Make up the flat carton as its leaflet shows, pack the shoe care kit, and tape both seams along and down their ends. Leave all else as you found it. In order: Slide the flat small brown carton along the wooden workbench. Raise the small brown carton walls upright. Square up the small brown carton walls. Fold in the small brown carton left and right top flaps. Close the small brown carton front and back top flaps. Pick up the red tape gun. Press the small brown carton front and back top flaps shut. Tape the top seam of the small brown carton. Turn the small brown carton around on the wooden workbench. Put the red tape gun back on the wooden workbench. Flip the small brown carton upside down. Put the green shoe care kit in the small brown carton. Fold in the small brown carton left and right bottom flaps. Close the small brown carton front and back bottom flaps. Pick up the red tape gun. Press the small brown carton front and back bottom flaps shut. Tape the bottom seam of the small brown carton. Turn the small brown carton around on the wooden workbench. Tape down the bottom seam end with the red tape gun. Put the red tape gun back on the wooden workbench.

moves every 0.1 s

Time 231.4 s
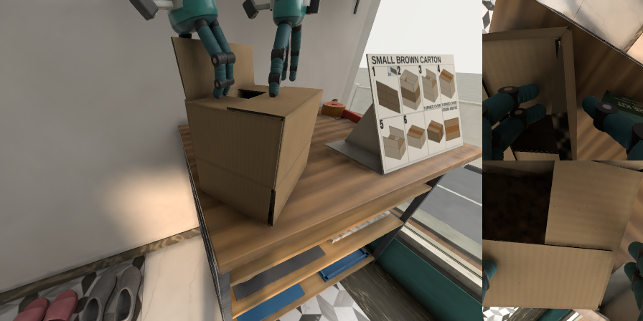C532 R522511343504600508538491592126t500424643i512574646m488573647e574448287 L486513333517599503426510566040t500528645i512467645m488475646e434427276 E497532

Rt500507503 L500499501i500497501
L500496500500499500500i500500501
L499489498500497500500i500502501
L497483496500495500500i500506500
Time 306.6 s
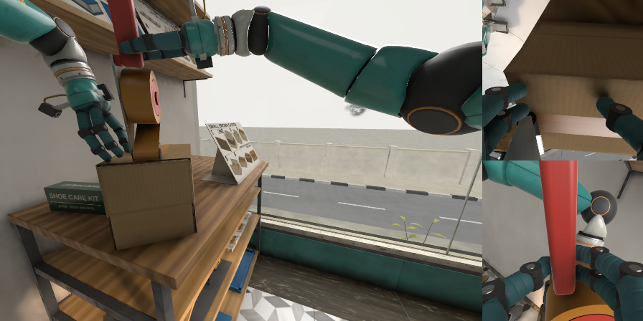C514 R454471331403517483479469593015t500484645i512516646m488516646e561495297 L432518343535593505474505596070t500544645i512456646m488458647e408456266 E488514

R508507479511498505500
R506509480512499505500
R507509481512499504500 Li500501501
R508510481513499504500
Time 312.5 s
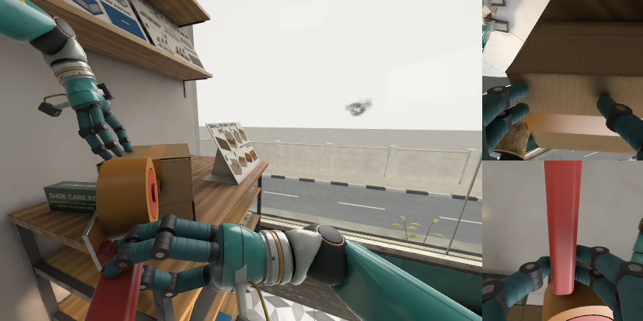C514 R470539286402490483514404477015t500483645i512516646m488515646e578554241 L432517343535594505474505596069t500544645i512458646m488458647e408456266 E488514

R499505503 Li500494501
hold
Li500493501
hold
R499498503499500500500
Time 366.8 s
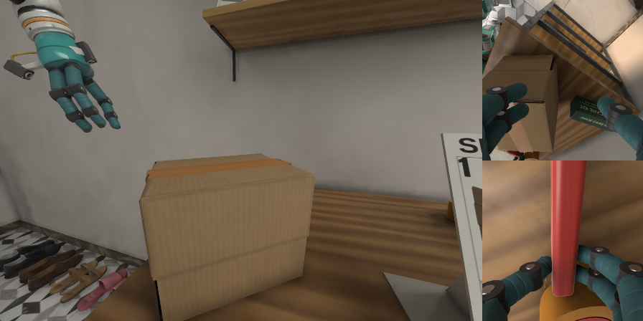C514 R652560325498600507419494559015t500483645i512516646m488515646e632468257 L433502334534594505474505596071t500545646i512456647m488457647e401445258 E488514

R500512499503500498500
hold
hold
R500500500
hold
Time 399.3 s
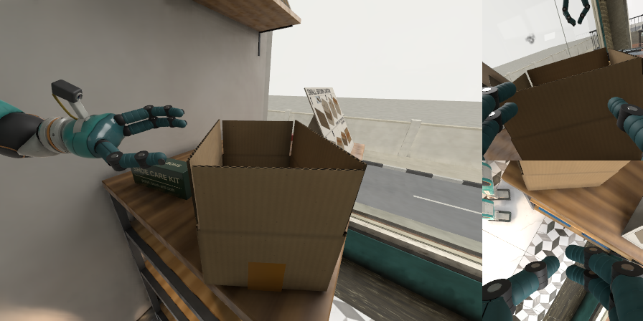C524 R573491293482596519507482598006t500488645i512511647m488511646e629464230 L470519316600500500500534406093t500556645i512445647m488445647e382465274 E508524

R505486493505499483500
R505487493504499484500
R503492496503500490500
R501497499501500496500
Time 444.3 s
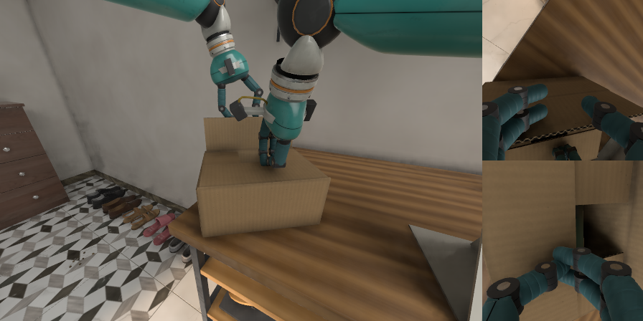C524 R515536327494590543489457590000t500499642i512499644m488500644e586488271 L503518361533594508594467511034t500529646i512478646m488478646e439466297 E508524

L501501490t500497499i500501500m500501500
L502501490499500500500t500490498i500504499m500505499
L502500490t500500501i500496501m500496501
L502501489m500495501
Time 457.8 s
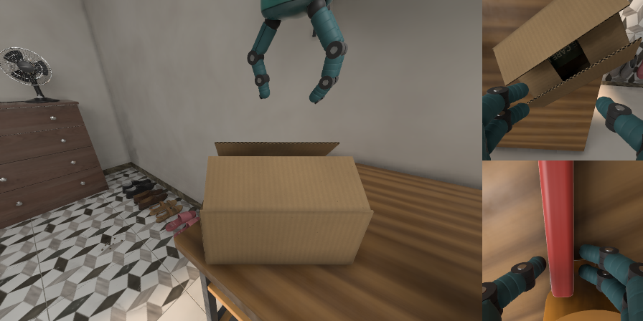C524 R677561269507600505450500587032t500475645i512524646m488523647e635469211 L519502318508599511420500560068t500543645i512458646m488458647e443438290 E508524

Rt500505500i500496500m500494500
Rt500505500i500496500m500494500
Rt500505500i500496500m500494500
Rt500505500i500496500m500494500
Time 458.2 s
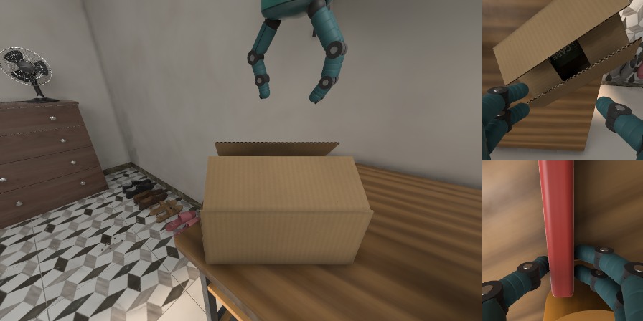C524 R677561269507600505450500587021t500480646i512520646m488517647e635469211 L519502318508599511420500560068t500543645i512458646m488458647e443438290 E508524

Rt500500499i500496501m500499500
Rt500499499i500496500
Ri500495500
Rt500505499i500496499m500494498
Rt500516494i500489496m500487495
Rt500525488i500482492m500480491
Rt500528486i500479490m500478490
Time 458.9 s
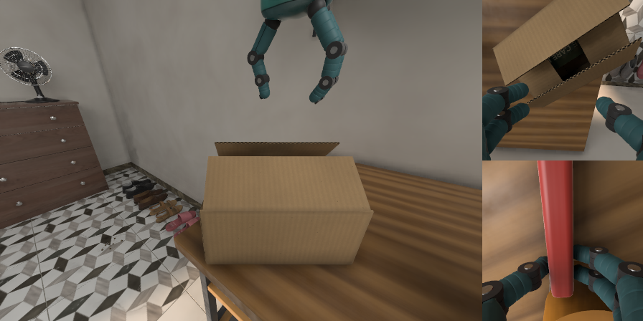C524 R676561269507600505450500587016t500482644i512515646m488515646e635469211 L519502318508599511420500560068t500543645i512458646m488458647e443438290 E508524

Rm500478490
Rt500526487
R500499499
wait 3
R499493500
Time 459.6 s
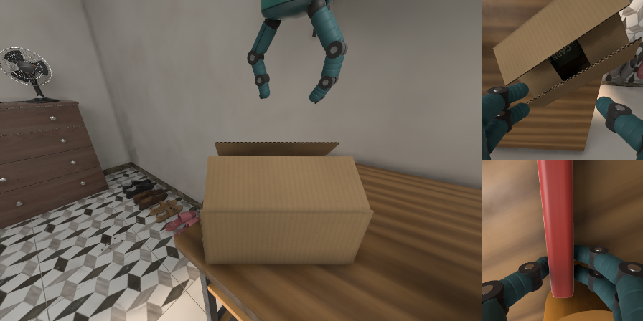C524 R676561269507600505450500587016t500482644i512515646m488515646e635469210 L519502318508599511420500560068t500543645i512458646m488458647e443438290 E508524

R499487500
R500484501
R500483501
R500482500
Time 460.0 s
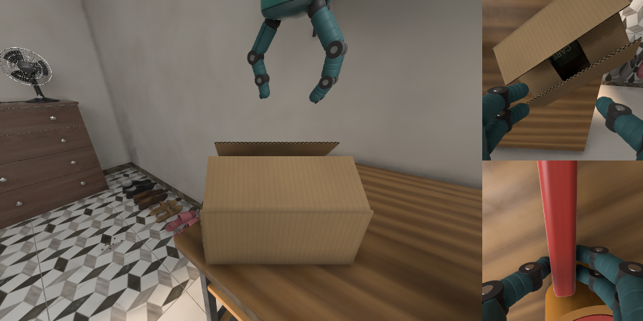C524 R676554269507600504450500587016t500483644i512516646m488516647e635466209 L519502318508599511420500560068t500543645i512458646m488458647e443438290 E508524

R500481500t500525488m500476489
R497480501500503503500
R494479503499507505500
R492481504499509506500
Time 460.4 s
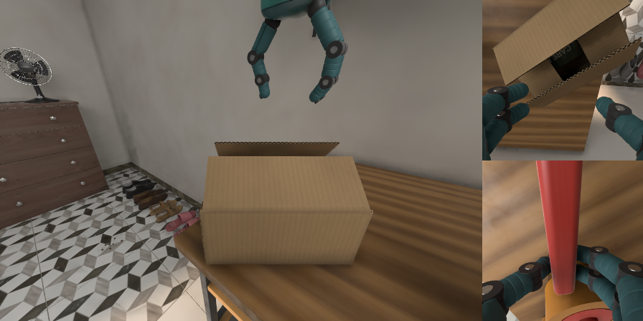C524 R674546270502600502456499590016t500483644i512515646m488516647e635463208 L519502318508599511420500560068t500543645i512458646m488458647e443438290 E508524

R492484504499509507500
R492487502499509507500
R493488503499509507500
R492487504499509507500
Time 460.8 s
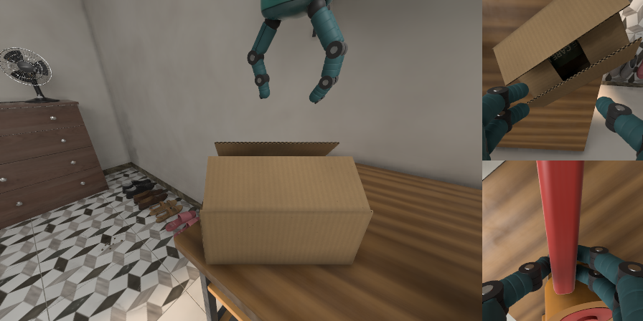C524 R671540271491600501469496595016t500483644i512515646m488516647e635463211 L519502318508599511420500560068t500543645i512458646m488458647e443438290 E508524

R492487504499509507500
R492487503499509506500
R492488502499509507500
R490488503499508508500
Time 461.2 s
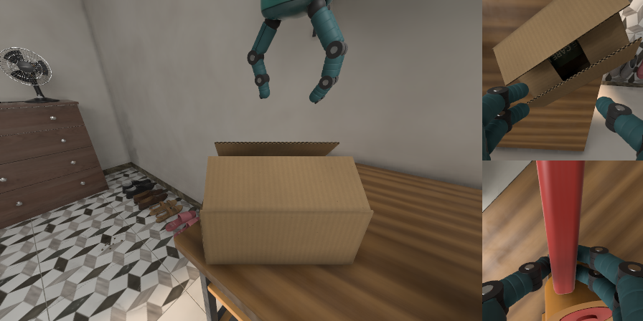C524 R667535272480598501483496598016t500483644i512515646m488516647e634464213 L519502318508599511420500560068t500543645i512458646m488458647e443438290 E508524

R489487504500508508500
R489487504500509508500
R490487504501509509500
R489487504501508509500
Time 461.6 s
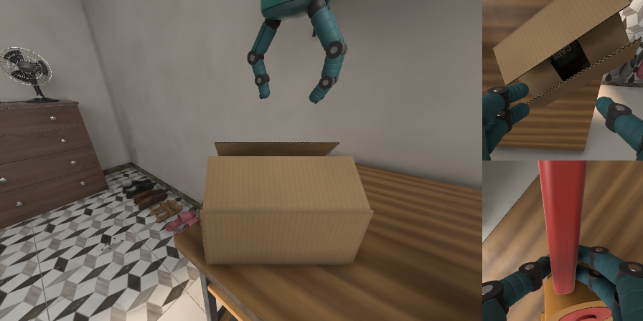C524 R662530274467594505496494600016t500483644i512515646m488516647e634464215 L519502318508599511420500560068t500543645i512458646m488458647e443438290 E508524

R488488504501508509500
R488488504500508509500
R489488504500509508500
R489489503501509508500
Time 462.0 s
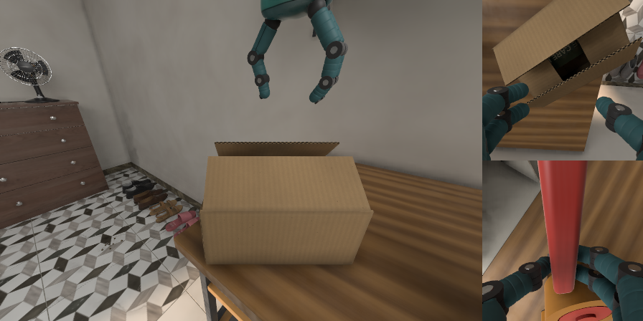C524 R656525276455589510510494599016t500483644i512515646m488515647e634464215 L519502318508599511420500560068t500543645i512458646m488458647e443438290 E508524

R487488503501509509500t500525488m500476487
R480481507501509509500e501490491
R472473512502510509500
R468469513502511509500
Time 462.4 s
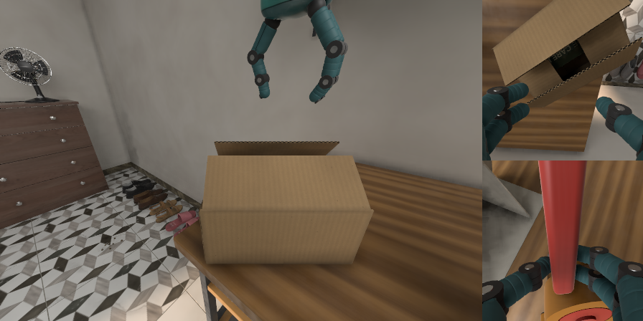C524 R646516280445581519525495597016t500483644i512515646m488515647e634460210 L519502318508599511420500560068t500543645i512458646m488458647e443437290 E508524

R471469511502510508500
R483480506502506505500
R495492502
hold
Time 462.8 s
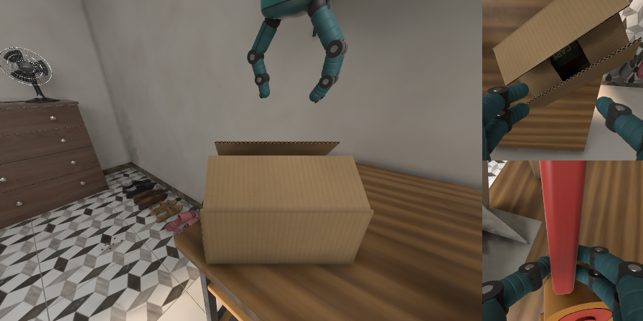C524 R640509283441577525533495594016t500483644i512515646m488515647e634457206 L519501318508599511420500560068t500543645i512458646m488458647e443437290 E508524

hold
R486491504502505502500
R472482507503510505500
R466478508504512507500
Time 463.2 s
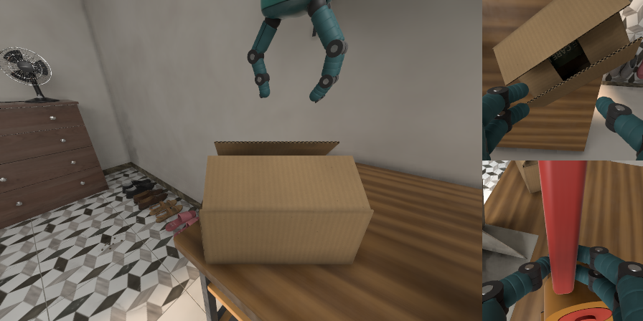C524 R632505285440573532542494591016t500482644i512515646m488515647e634454201 L519501318508599511420500560068t500543645i512458646m488458647e443437290 E508524

R466478508504513507500
R466478509504513507500
R467478510504512507500
R469474512505510507500
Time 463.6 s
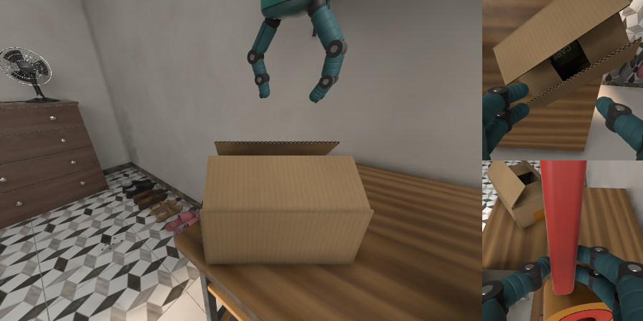C524 R618495290440564548558495581016t500482644i512515646m488515647e632447192 L519501318508599511420500560068t500543645i512458646m488458647e443437290 E508524

R472470514506507507500
R473469514506506507500
R473469512505506508500
R473469511505506508500
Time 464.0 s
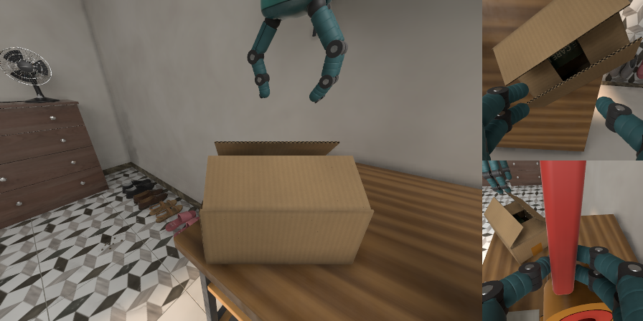C524 R606482296438553558567496574016t500482644i512515646m488515647e631445189 L519501318508599511420500560068t500543645i512458646m488458647e443437290 E508524

R473470512505505507500
R474471511505504506500
R475472508505504505500
R477472505504504505500
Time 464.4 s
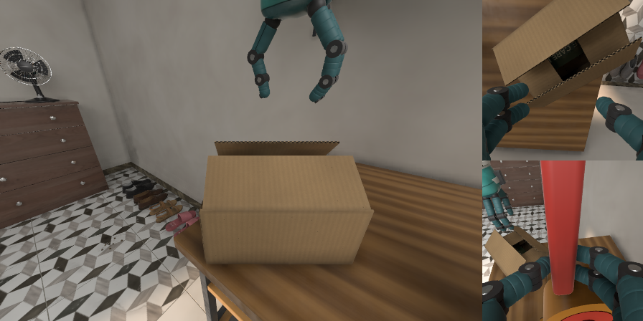C524 R594470301438543566572497570015t500482644i512515646m488515646e631444188 L519501318508599511420500560068t500543645i512458646m488458647e443437290 E508524

R478471505504503505500
R480472506504502504500
R480473507504503504500
R480472506503503503500
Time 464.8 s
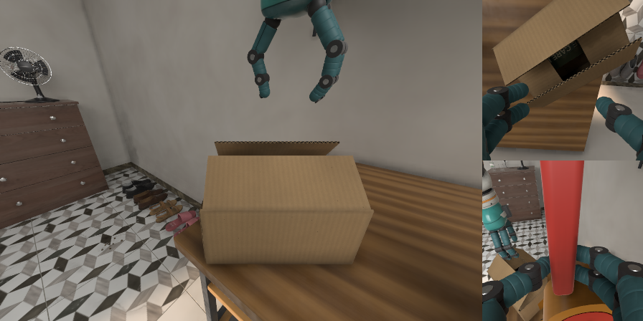C524 R586458304439536571575498566015t500482644i512515646m488515646e631443188 L519501318508599511420500560068t500543645i512458646m488458647e443437290 E508524

R480471503502502501500
R480471502501502500500
R482472502500502500500
R489482501
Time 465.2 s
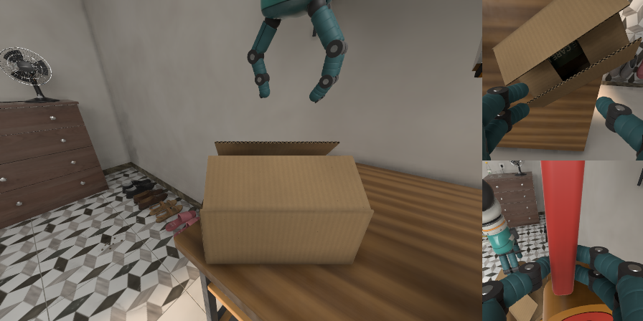C524 R578446305441535572577498564015t500482644i512515646m488515646e631444192 L519501318508599511420500560068t500543645i512458646m488458647e443437290 E508524

R496493500500501500500
R500499500
hold
hold
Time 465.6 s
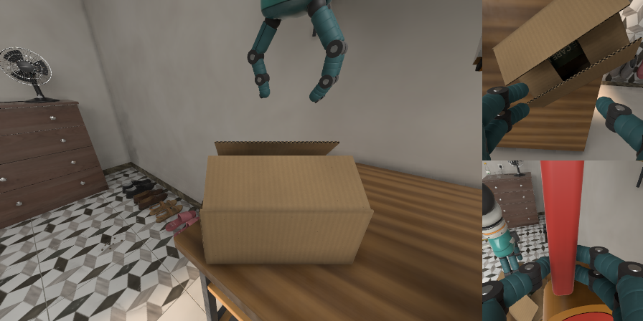C524 R577445305441535573577498563015t500482644i512515646m488515646e631444193 L519501318508599511420500560068t500543645i512458646m488458647e443437290 E508524

hold
R500500500
hold
R499500500
hold
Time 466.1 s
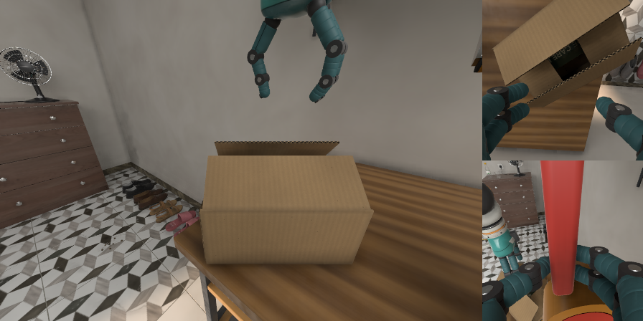C524 R577446305441535573577498564015t500482644i512515646m488515646e631444193 L519501318508599511420500560068t500543645i512458646m488458647e443437290 E508524

hold
R500499499
hold
B500502497
B500505494
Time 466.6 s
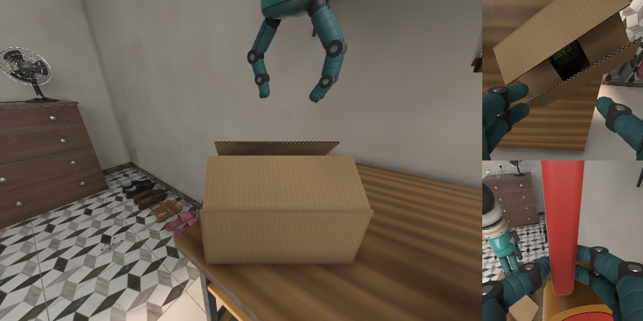C524 R577446305441535573577498564015t500482644i512515646m488515646e631444193 L519501318508599511420500560068t500543645i512458646m488458647e443437290 E508524

B499508492
B499511490
B500514486
B500516483
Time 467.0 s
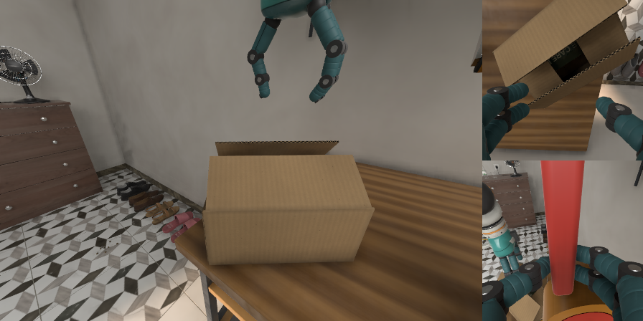C524 R577446305441535573577498564015t500482644i512515646m488515646e631444193 L519501318508599511420500560068t500543645i512458646m488458647e443437290 E508524

B499518481
B499520479
B499522476
B500524474
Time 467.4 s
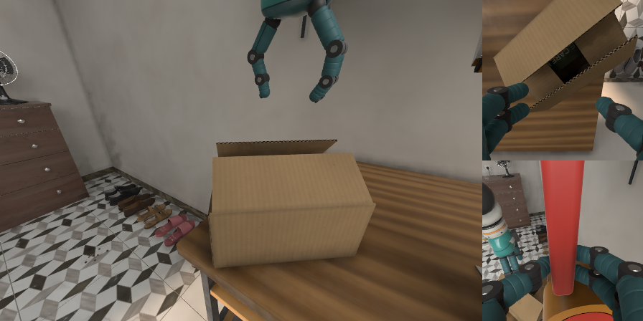C524 R577446305441535573577498564015t500482644i512515646m488515646e631444193 L519501318508599511420500560068t500543645i512458646m488458647e443437290 E508524

B500527472
B499529470
B499531468
B499532466
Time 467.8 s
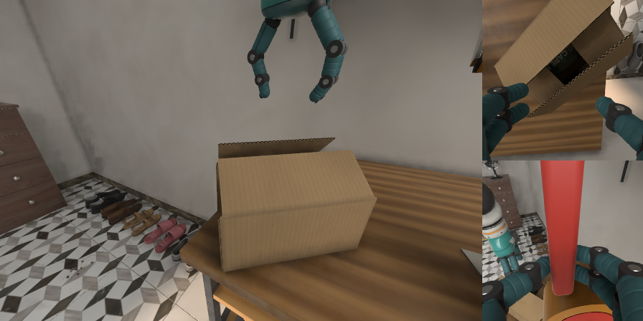C524 R577446305441535573577498564015t500482644i512515646m488515646e631444193 L519501318508599511420500560068t500543645i512458646m488458647e443437290 E508524

B500534465
B500535463
B499536462
B499537461
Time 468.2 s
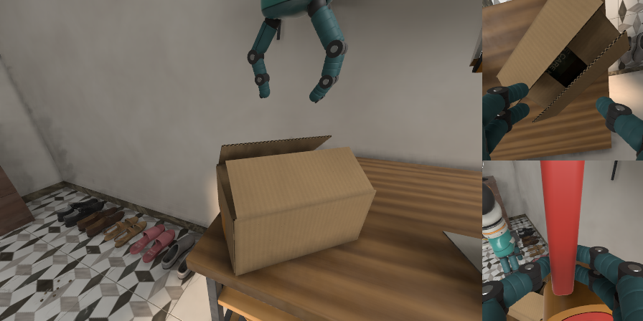C524 R577446305441535573577498564015t500482644i512515646m488515646e631444193 L519502318508599511420500560068t500543645i512458646m488458647e443437290 E508524

B500538460
B500539459
B499540458
B499540458
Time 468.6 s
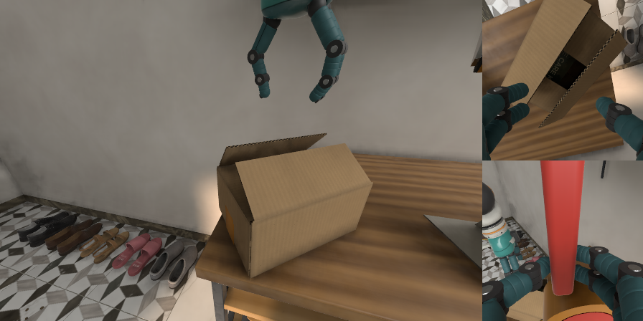C524 R577446305441535573577498564015t500482644i512515646m488515646e631444193 L519502318508599511420500560068t500543645i512458646m488458647e443437290 E508524

R500499499 B500540458
B500540458
B500540458
B499539458
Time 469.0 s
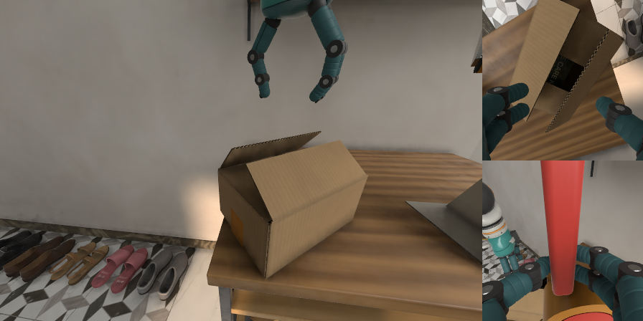C524 R577446305441535573577498563015t500482644i512515646m488515646e631444193 L519501318508599511420500560068t500543645i512458646m488458647e443437290 E508524

B499539459
B499538460
B500537461
B500536462
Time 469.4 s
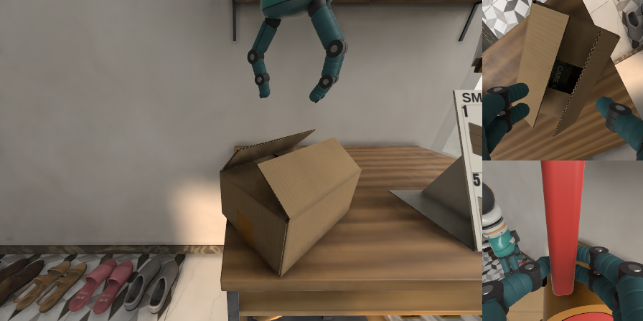C524 R577446305441535573577498563015t500482644i512515646m488515646e632444193 L519501318508599511420500560068t500543645i512458646m488458647e443437290 E508524

B500536463
B499534464
B499532466
B499531468
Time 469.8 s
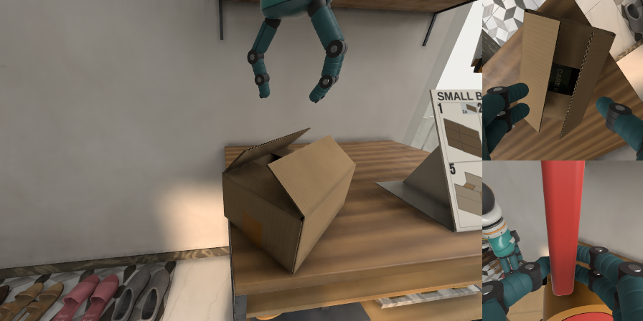C524 R577446305441535573577498563015t500482644i512515646m488515646e632444193 L519501318508599511420500560068t500543645i512458646m488458647e443437290 E508524

B499529470
B500527472
B500525474
B499523476
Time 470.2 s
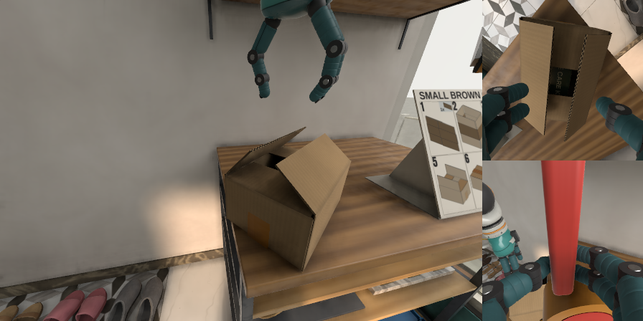C524 R577446305441535573577498563015t500482644i512515646m488515646e632444193 L519501318508599511420500560068t500543645i512458646m488458647e443437290 E508524

B499520478
B499518481
B500515484
B500513486
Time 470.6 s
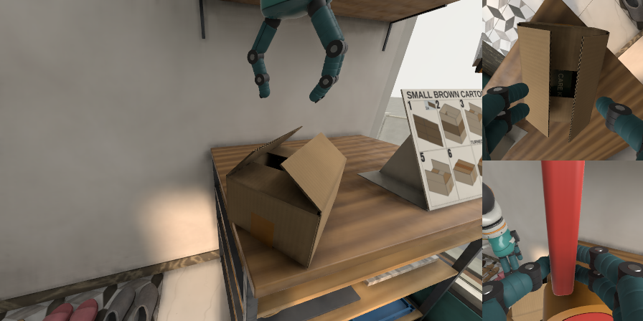C524 R577446305441535573577498563015t500482644i512515646m488515646e632444193 L519501318508599511420500560068t500543645i512458646m488458647e443437290 E508524

B500511489
B499508491
B499505494
hold
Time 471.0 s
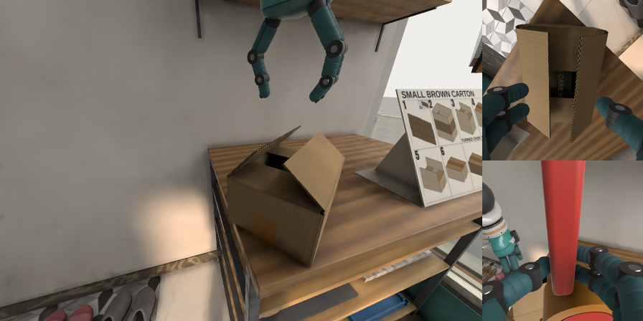C524 R577446305441535573577498563015t500482644i512515646m488515646e632444193 L519501318508599511420500560068t500543645i512458646m488458647e443437290 E508524

hold
hold
hold
hold
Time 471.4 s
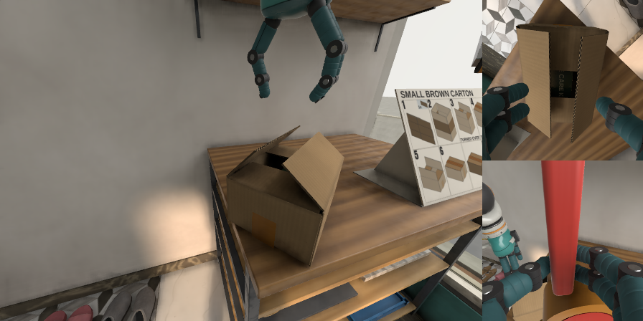C524 R577446305441535573577498563015t500482644i512515646m488515646e631444193 L519502318508599511420500560068t500543645i512458646m488458647e443437290 E508524

R499500502 L499502500
R495506515501496501500 L500515500
R490512530502493501500 L500528500500499500500
R488516538503491501500 L500535501
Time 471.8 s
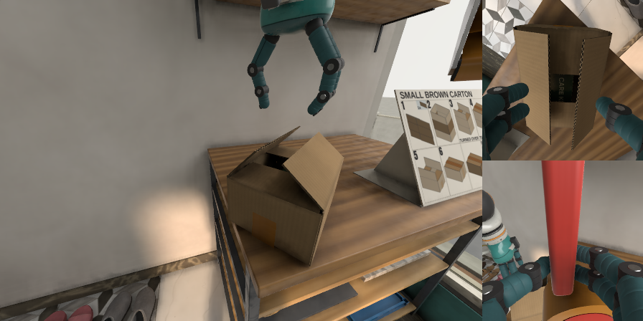C524 R575449312437534570574498568015t500482644i512515646m488514646e633448202 L519508318508599511420500559068t500543645i512458646m488458647e443440291 E508524

R487514539504491502500 L498533502500499500500
R487514537504491502500 L498528500
R487514537504492501500 L499524499
R486514536 L500521500
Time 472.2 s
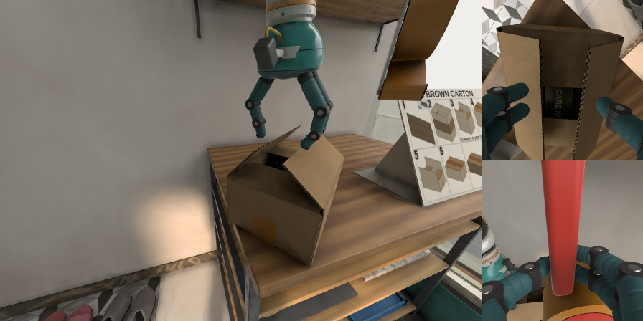C524 R570455329427528562564496577015t500482644i512515646m488514646e631459223 L519520319508599511419500559068t500543645i512458646m488458647e444446293 E508524

R483513534501499500500e487510534 L501519500
R481512532501500500500 L500518500
R482513531 L500516499
R482515532501500499500 L500517498
